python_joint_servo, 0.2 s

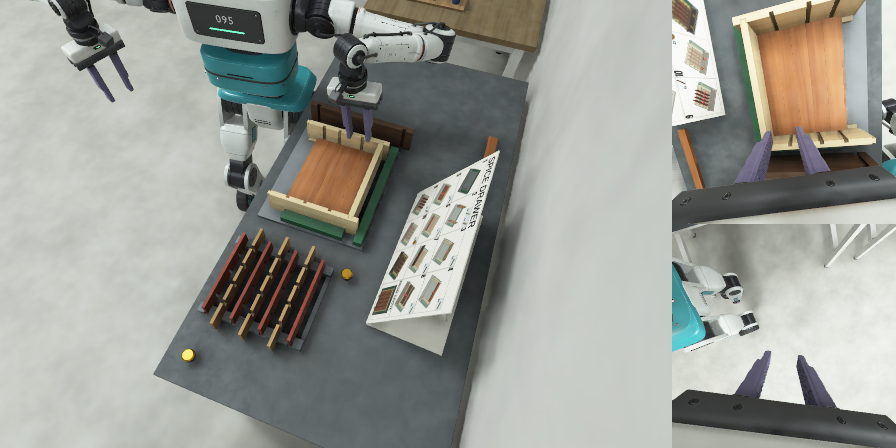R joints 117 67 -92 126 -67 102 1, 328 -272 198, 0 0 -100, 87 -50 0, 47. L joints -16 84 37 137 94 -113 36, 277 395 139, 3 13 -99, -12 -98 -13, 42. Torso joints 357. Base. Camera 1072 516 1021, -49 -11 -86, -23 97 0
right.servo_j([2.050, 1.176, -1.601, 2.206, -1.170, 1.786, 0.022])
right.gripper.move(0.047)
left.servo_j([-0.272, 1.459, 0.639, 2.389, 1.648, -1.972, 0.631])
left.gripper.move(0.042)
torso.move(0.357)
base.move(0.000, 0.000, 0.000)

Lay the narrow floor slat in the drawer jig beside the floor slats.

right.servo_j([2.047, 1.178, -1.603, 2.211, -1.175, 1.783, 0.023])
left.servo_j([-0.566, 1.397, 0.944, 2.382, 1.620, -2.004, 0.555])
torso.move(0.359)
